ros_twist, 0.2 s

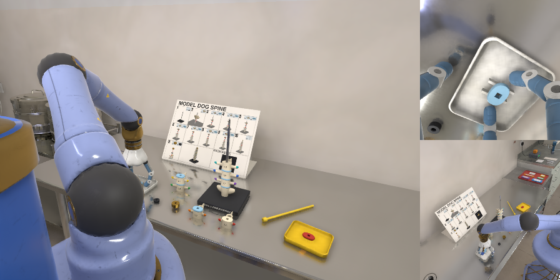R 552 159 20, 0 0 -100, 95 -32 0, 71, tips 0 -60 147, 31 18 147, -31 18 147. Base. Camera -270 -190 525, 93 8 -35, 10 -99 4

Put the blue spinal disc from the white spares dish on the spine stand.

twist: {linear: {x: -0.002, y: 0.005, z: -0.013}, angular: {x: 0.00, y: 0.00, z: 0.00}}
gripper: {position: 0.071}
thumb: {thumb_x: 0.000, thumb_y: 0.000, thumb_z: 0.000}
index: {index_x: 0.000, index_y: 0.000, index_z: 0.000}
middle: {middle_x: 0.000, middle_y: 0.000, middle_z: 0.000}
cmd_vel: {linear: {x: 0.000, y: 0.000}, angular: {z: 0.00}}
